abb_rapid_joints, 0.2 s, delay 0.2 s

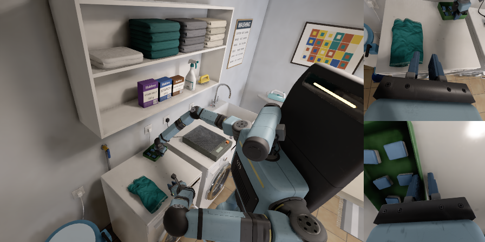R joints 70 59 -119 66 86 -54 -41, 520 -667 32, -14 -22 -97, -83 56 0, 18. L joints 88 -8 -131 99 -4 -47 -62, 453 -200 199, 50 -70 -50, -81 -58 0, 24. Torso joints 508. Camera 528 571 1203, -11 -83 -55, -99 8 8
T_ROB_R: MoveAbsJ [69.8,59.1,-118.7,66.0,86.1,-54.3,-41.2], vmax, fine, tool0;
T_ROB_R: g_MoveTo 17.9;
T_ROB_L: MoveAbsJ [87.9,-8.0,-131.3,99.5,-3.9,-47.5,-61.9], vmax, fine, tool0;
T_ROB_L: g_MoveTo 23.7;
Set_torso [507.8];

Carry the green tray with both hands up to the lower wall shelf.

T_ROB_R: g_MoveTo 7.9;
